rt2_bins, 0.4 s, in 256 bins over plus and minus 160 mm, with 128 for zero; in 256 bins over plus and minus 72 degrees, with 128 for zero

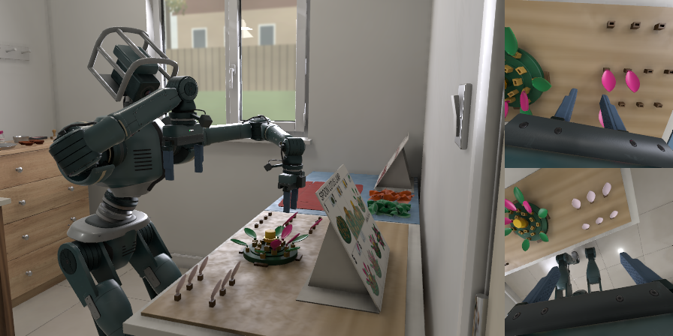R 377 -178 295, 0 0 -100, 0 -100 0, 110. L 475 267 108, -5 0 -100, 4 100 0, 43. Base. Camera 1065 -1068 496, -48 86 -17, 88 48 0

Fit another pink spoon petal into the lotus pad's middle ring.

0 128 128 128 128 128 128 0 110 191 117 128 130 146 156 128 128 128
